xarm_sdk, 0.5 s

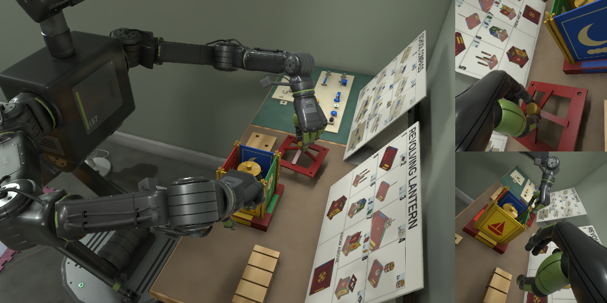R 577 -208 986, 12 20 -97, 4 98 21, 41, tips 15 19 124, 24 75 126, 7 75 125, -10 40 66, -22 39 60. L 620 176 867, 1 -1 -100, -60 80 -1, 3, tips 15 -34 124, 16 -60 126, 6 -45 63, -10 -43 56, -22 -42 51. Base. Camera 747 -643 1540, -30 70 -65, 92 38 -2
right.set_servo_cartesian([576.8, -208.2, 986.0, 167.9, 6.0, 176.2])
right.set_gripper_position(365)
right.move_thumb(15.2, 18.5, 124.3)
right.move_index(23.6, 74.8, 125.5)
right.move_middle(6.7, 74.7, 125.5)
right.move_ring(-9.7, 40.1, 65.8)
right.move_little(-21.6, 39.2, 59.9)
left.set_servo_cartesian([619.8, 175.7, 867.1, -179.4, 0.0, -142.9])
left.set_gripper_position(29)
left.move_thumb(15.0, -34.4, 124.2)
left.move_index(16.0, -60.3, 125.8)
left.move_middle(6.4, -44.9, 62.8)
left.move_ring(-10.0, -43.2, 55.7)
left.move_little(-21.9, -41.6, 50.7)
base.move(0.0, 0.0, 0.0)

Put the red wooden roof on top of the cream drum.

right.set_servo_cartesian([576.8, -208.1, 986.1, 167.9, 6.0, 176.2])
right.set_gripper_position(367)
right.move_thumb(15.3, 18.6, 124.3)
right.move_index(23.6, 74.6, 125.5)
right.move_middle(6.7, 74.3, 125.4)
right.move_ring(-9.7, 40.3, 65.6)
right.move_little(-21.3, 39.2, 59.4)
left.set_servo_cartesian([618.2, 175.3, 911.4, -177.6, -0.1, -141.3])
left.set_gripper_position(0)
left.move_thumb(15.9, -44.4, 121.2)
left.move_index(17.4, -49.5, 122.5)
left.move_middle(6.4, -44.4, 63.0)
left.move_ring(-10.3, -42.6, 55.9)
left.move_little(-21.3, -41.1, 50.9)
base.move(0.1, 0.1, 0.0)
